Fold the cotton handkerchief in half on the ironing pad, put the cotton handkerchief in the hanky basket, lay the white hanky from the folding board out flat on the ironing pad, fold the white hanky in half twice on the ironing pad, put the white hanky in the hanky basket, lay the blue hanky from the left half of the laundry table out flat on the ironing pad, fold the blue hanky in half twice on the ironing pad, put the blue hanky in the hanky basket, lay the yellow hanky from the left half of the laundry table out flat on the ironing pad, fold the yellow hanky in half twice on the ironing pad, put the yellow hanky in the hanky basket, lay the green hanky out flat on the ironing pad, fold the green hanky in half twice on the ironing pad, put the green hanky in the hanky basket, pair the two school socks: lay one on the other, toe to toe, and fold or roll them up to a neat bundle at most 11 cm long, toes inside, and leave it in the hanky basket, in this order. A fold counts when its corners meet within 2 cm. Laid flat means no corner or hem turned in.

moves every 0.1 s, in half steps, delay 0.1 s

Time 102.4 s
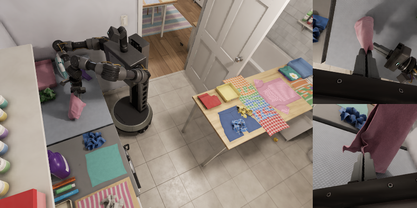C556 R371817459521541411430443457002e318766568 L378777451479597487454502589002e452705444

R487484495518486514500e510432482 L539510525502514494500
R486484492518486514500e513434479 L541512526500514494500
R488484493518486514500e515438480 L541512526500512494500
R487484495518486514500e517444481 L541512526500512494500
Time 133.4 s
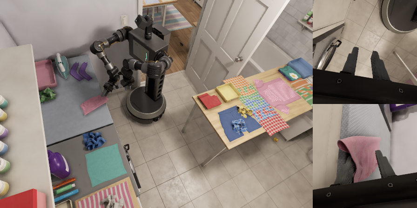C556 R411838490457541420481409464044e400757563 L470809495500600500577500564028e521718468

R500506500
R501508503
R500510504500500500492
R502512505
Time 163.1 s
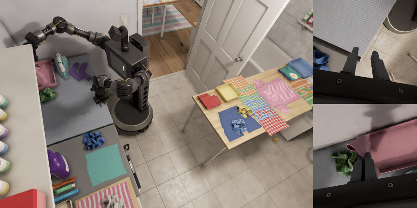C556 R268785519463592486464500593003e331720578 L423809449500600500577500564028e474718422

hold
hold
hold
hold
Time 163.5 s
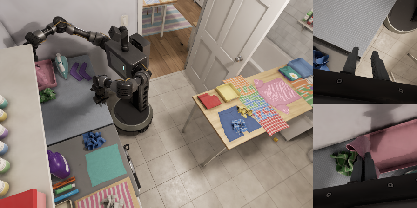C556 R268785519463592486464500593003e331720578 L423809449500600500577500564028e474718422

hold
hold
hold
R498506504
R496514509
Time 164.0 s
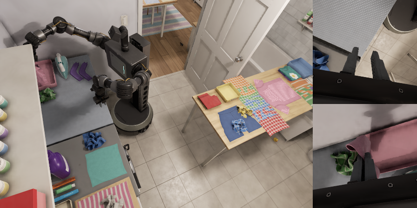C556 R268785519463592486464500593003e330720578 L423809449500600500577500564028e474718422

R494524515
R491528516
R492528518e483528519
R491528520
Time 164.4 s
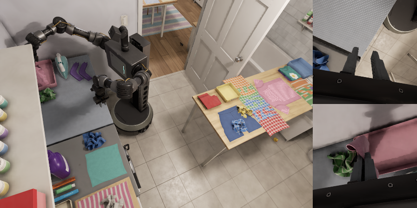C556 R266790522463592486464500593003e328723581 L423809449500600500577500564028e474718422

R491528522
R488524523
R489522526
R489522526
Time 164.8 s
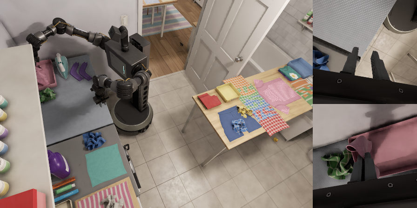C556 R265794526463592486464500593003e326727585 L423809449500600500577500564028e474718422

R489522526
R489524526
R489524526e489526521
R487524525
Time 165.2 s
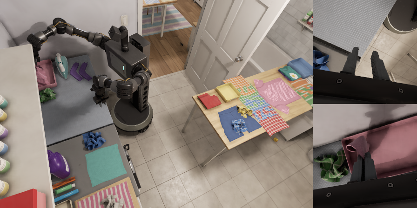C556 R262799531463592486464500593003e325729589 L423809449500600500577500564028e474718422

R487524525
R488524523
R491524522501500498500
R491524522501498498500
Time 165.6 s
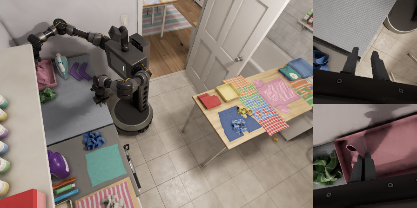C556 R260804536463592486464500593003e323734593 L423809449500600500577500564028e474718422

R491524522
R490526524
R489526526e491528520
R490526524500498500500
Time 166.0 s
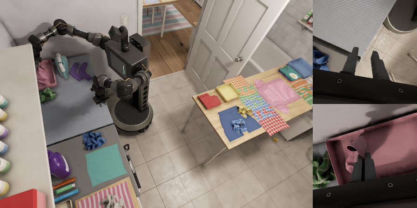C556 R258810541464592486463500593003e322737596 L423809449500600500577500564028e474718422

R488526523
R489524521501498498500
R491522522
R491520520
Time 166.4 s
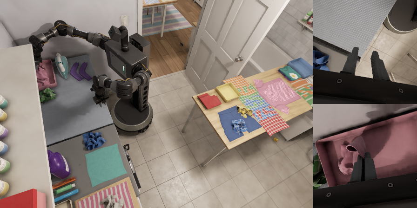C556 R255816546465593486462500593003e321742600 L423809449500600500577500564028e474718422

R494516515
R496510509
hold
hold
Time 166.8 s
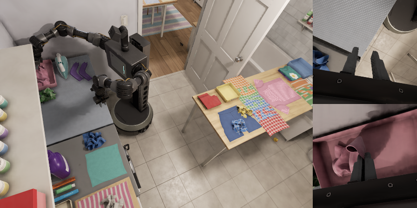C556 R254819549465593486462500593003e321744601 L423809449500600500577500564028e474718422

hold
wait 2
R496502509502498501500
R492506518504498502500
R486510527508500501500
